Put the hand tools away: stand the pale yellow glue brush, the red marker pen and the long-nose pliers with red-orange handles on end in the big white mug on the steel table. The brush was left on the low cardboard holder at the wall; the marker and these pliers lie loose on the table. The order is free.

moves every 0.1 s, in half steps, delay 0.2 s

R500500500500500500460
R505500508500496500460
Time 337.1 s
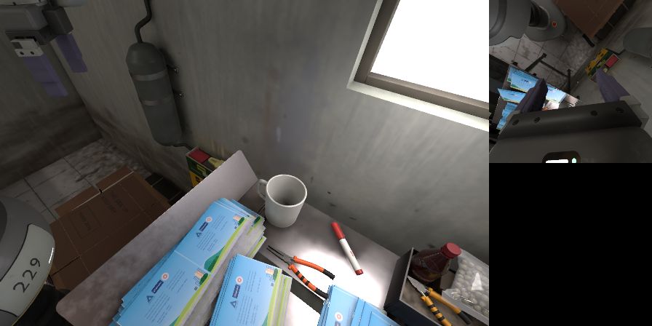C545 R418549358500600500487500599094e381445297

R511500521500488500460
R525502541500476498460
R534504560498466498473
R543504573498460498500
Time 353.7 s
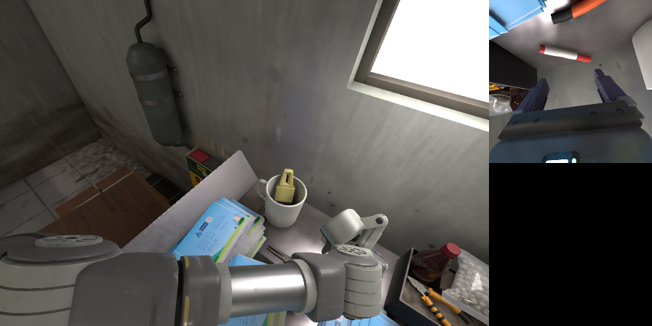C545 R569620307546571554425499566088e460559267

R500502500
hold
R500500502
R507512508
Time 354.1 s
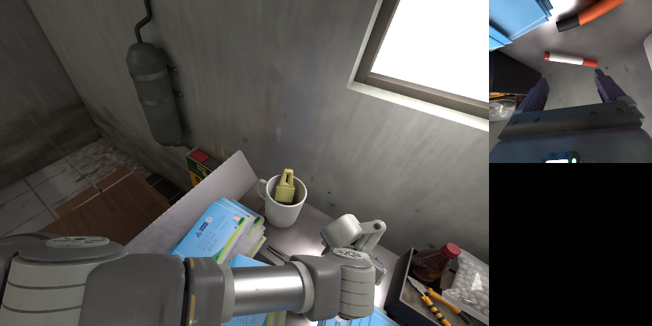C545 R571623306548571552427500568088e461561267

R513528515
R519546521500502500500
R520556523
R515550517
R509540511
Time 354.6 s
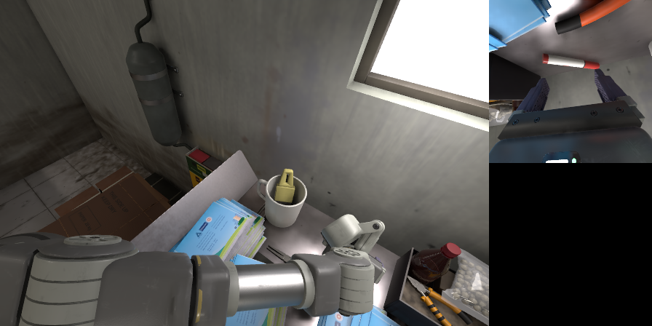C545 R573627308548571552427500568088e462566270

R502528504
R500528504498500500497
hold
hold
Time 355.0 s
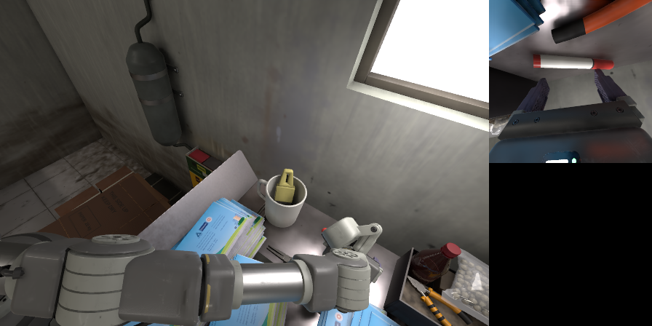C545 R575632310549570553428499569088e464574274

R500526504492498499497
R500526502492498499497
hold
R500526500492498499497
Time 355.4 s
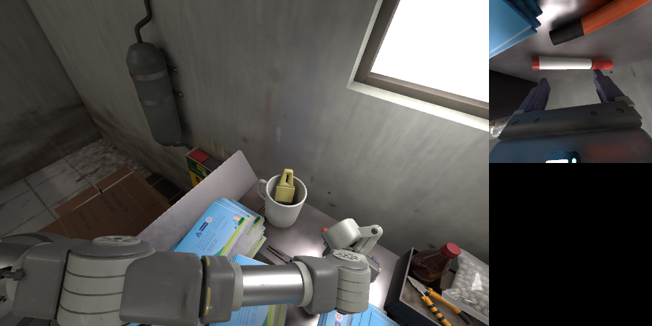C545 R575632310549569554428497569084e464574274

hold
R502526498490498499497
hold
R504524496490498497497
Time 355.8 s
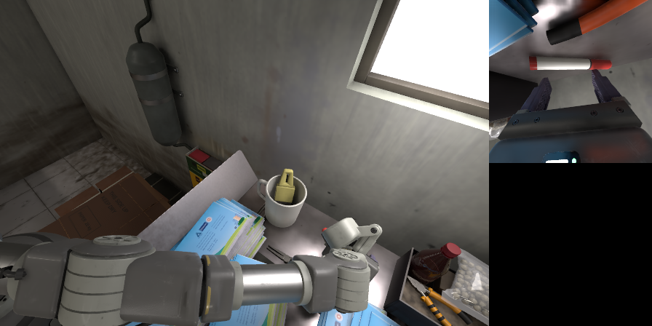C545 R574632311548569554428497569078e464574274

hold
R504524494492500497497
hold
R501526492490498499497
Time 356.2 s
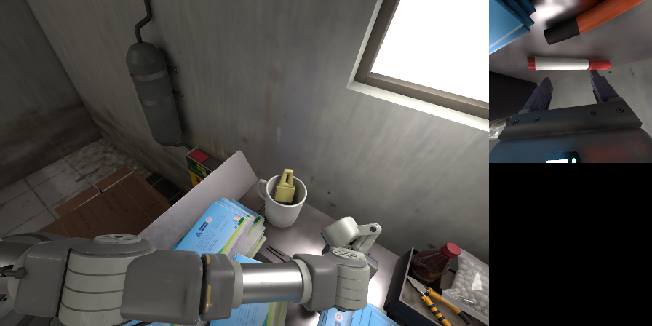C545 R574632311548569554428497569073e464574274

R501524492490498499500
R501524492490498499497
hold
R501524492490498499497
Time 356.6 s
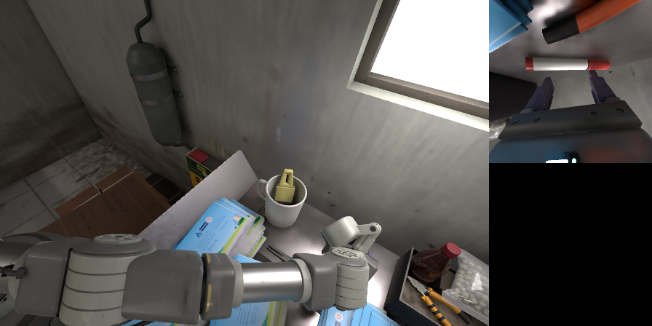C545 R574632312549569554428497569069e464574275

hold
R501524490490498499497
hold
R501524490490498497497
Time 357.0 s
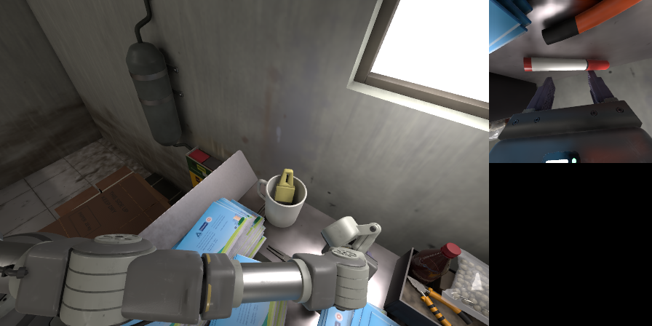C545 R574632312548569554428496569064e464575275

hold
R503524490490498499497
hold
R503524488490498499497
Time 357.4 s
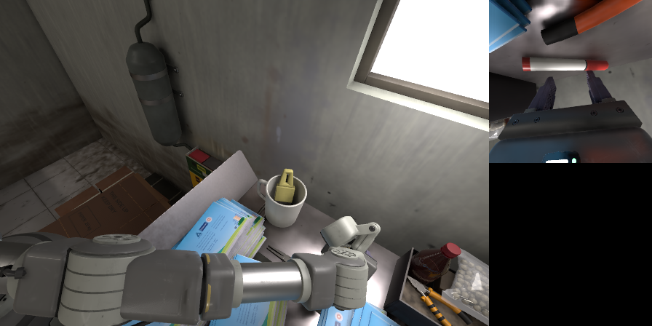C545 R574632312549569554428497569060e464574274

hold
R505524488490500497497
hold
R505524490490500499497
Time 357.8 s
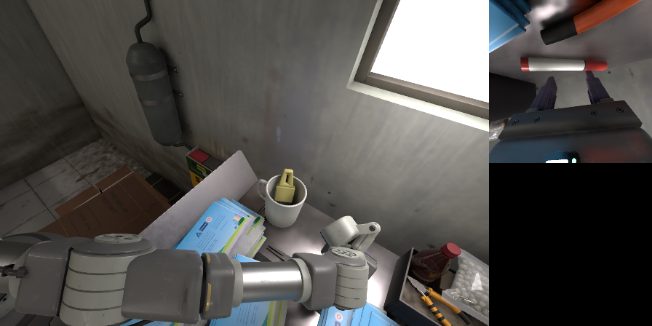C545 R574632312548569554427496569057e464574275

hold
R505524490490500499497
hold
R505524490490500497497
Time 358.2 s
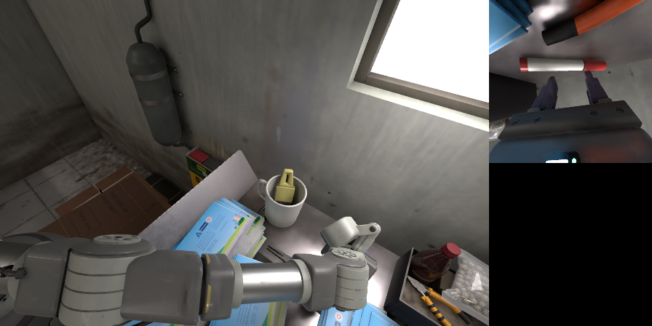C545 R574632312548569554427496569053e464575275

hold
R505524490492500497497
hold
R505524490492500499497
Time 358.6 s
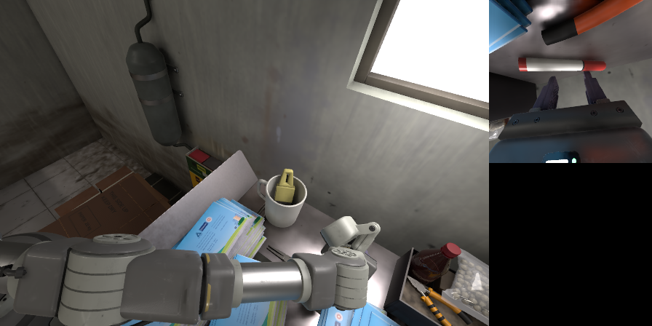C545 R574632312548569554427497569050e464574274

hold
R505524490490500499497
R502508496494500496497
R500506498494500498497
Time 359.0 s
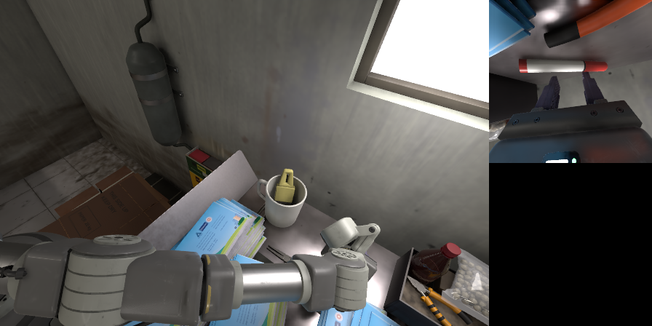C545 R574634311548570553428497569045e464575274

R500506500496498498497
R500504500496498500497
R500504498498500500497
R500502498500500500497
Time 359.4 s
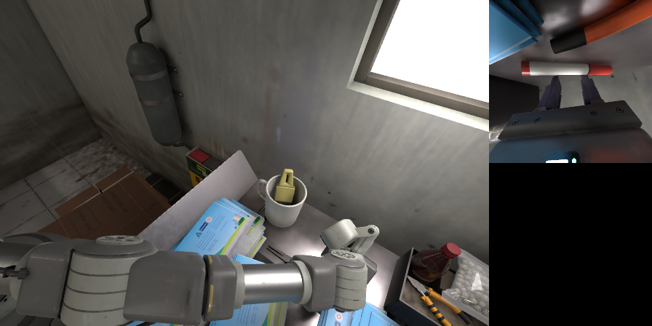C545 R575634310549570552428499569039e464575275

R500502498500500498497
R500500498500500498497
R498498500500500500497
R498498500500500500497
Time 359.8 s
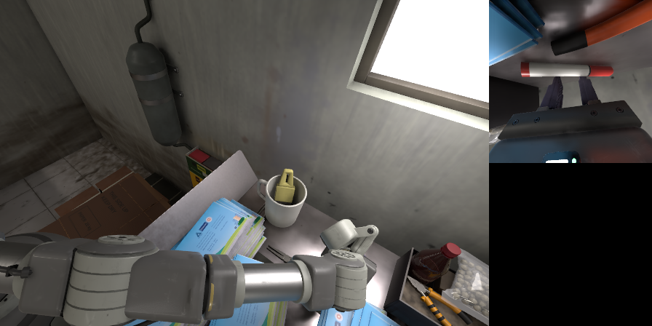C545 R575635310548571552427499569033e464575275

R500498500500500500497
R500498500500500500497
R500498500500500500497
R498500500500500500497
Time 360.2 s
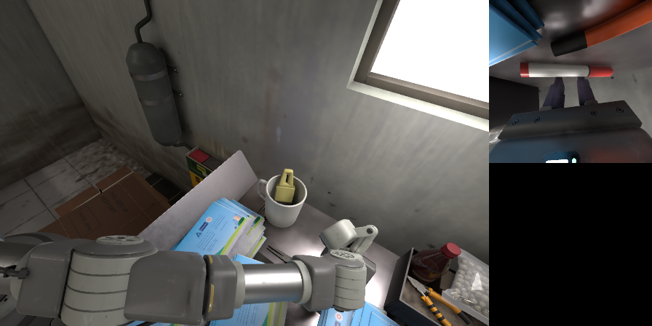C545 R575635310549571552427500569027e464575274

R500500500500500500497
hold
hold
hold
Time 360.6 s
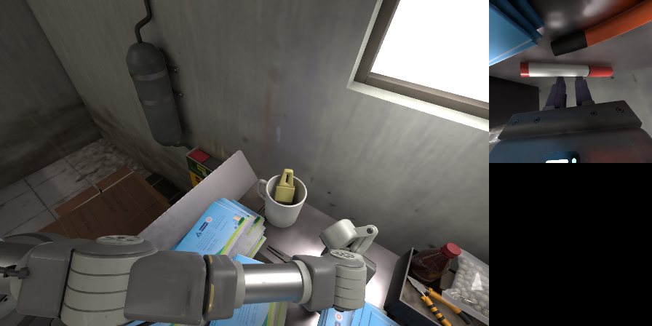C545 R575635310549571552427500569021e464574274

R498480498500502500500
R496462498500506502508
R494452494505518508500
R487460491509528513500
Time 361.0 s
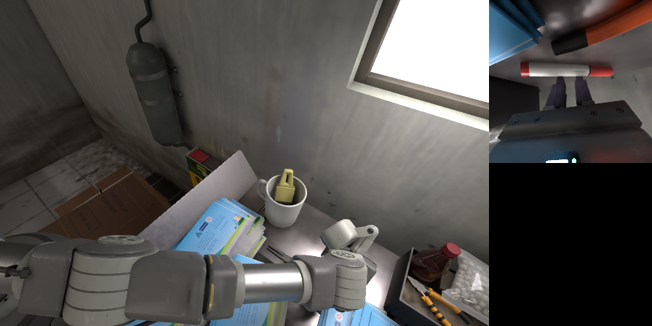C545 R575635310549571551428500569021e464574275

R485472487511536517500
R483478485511538517500
R483482485511540517500
R483486485511540519500
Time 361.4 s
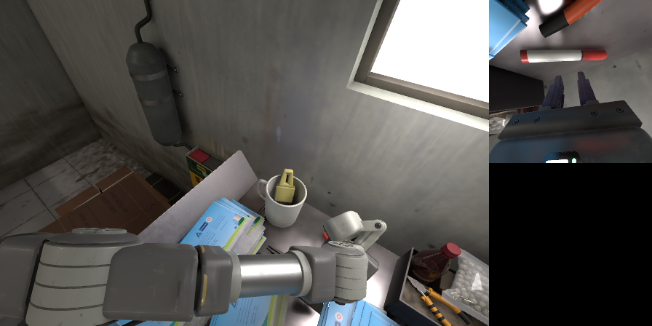C545 R573628309551572547438492578029e462563272

R483486487511540519500
R485488491511540519500
R486490495511540517500
R486492499511540517500
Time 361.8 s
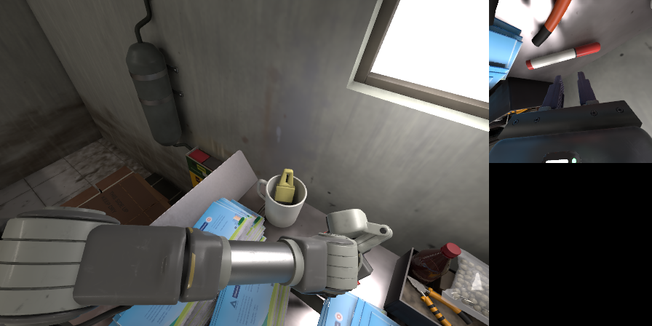C545 R570625306554574540461480590029e460553273

R486494501511540517500
R488494503511540519500
R488498507511542519500
R488498507509542519500
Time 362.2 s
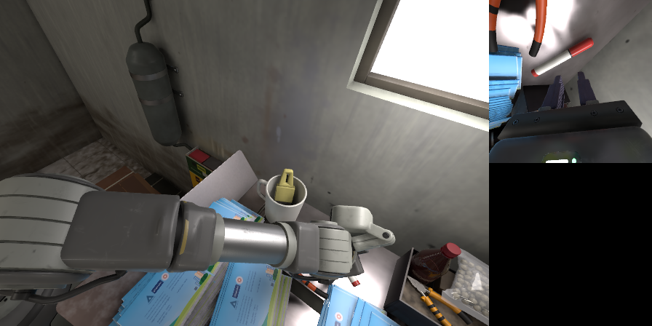C545 R568623306554577532486470594029e458546278

R487500511509540519500
R489500511509540517500
R489502513511540517500
R489502513511540517500
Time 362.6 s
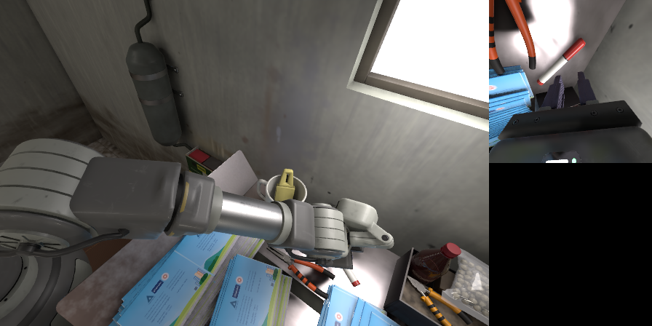C545 R566623307552582525514464592029e457543286

R489504515511540519500
R489504517511540519500
R489506519511540519500
R489504519511540517500
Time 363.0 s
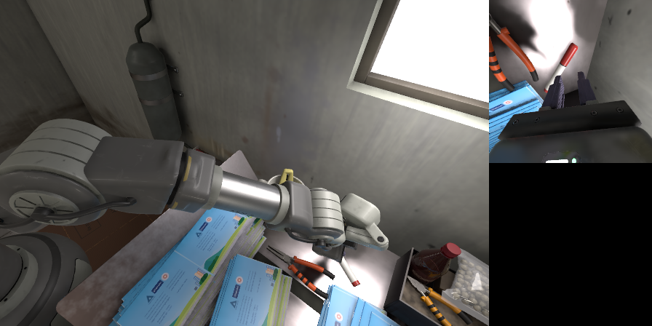C545 R564624309548586518539460583029e457543293

R489506517509540517500
R489504519511540517500
R489504519511540519500
R489504517511540519500
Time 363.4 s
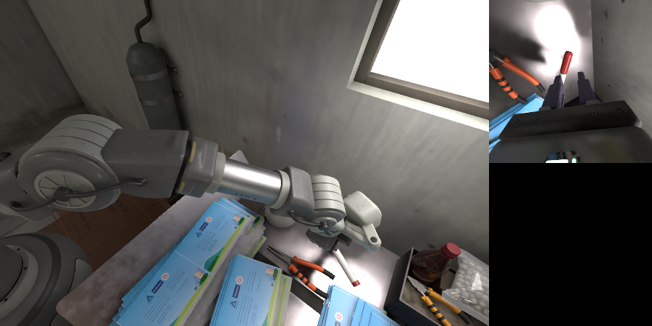C545 R562625313542590514563460567029e457546299

R489506519511540519500
R489504519509538517500
R491504515509532513500
R493502512507524510500
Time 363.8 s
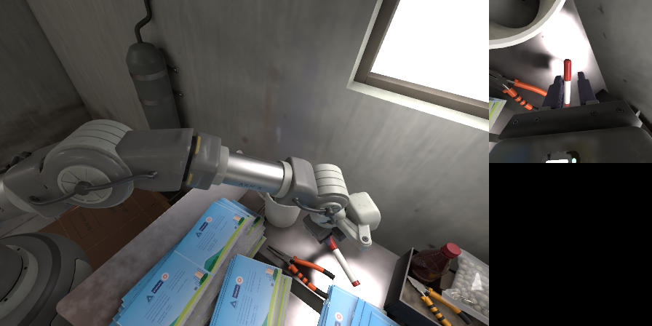C545 R560626316535593511581464547029e458551303

R494502506504514506500
hold
hold
hold
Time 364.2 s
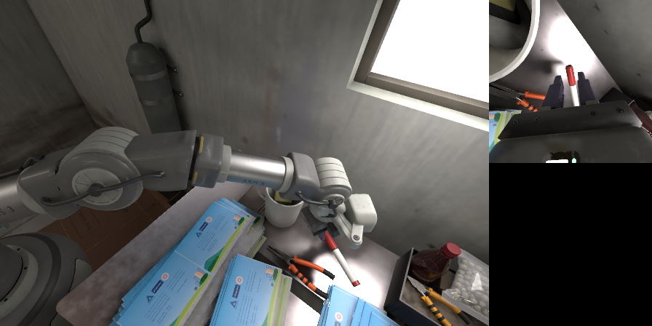C545 R559626318530595510590468531029e459554305

R504514502
R508528503
R512542503
R514542503
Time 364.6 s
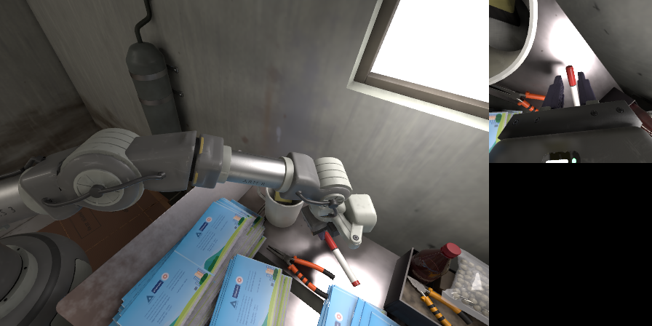C545 R559627318530595510590469530029e459555305

R512538503
R510530503
R504518502
R502508500
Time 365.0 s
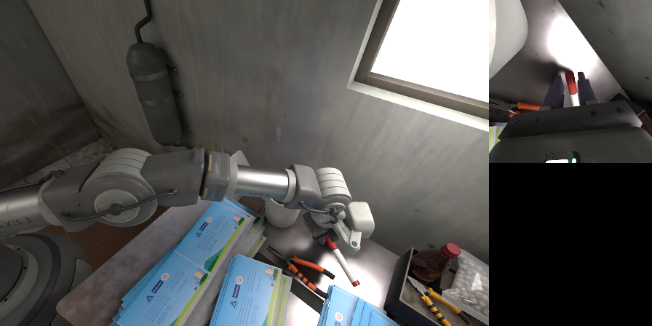C545 R562635319529595510590469530029e461564304

hold
R500500500500500500495
hold
hold
